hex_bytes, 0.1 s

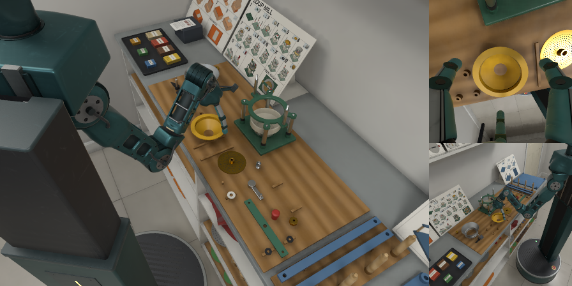R -18 771 784, 1 100 0, -29 1 -96, 148, tips 0 -84 152, 73 42 152, -72 42 153. Base. Camera 864, 0 76 65, 100 0 0

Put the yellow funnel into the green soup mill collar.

7FC7FC82E800800800000800800800800800800800800800800800800
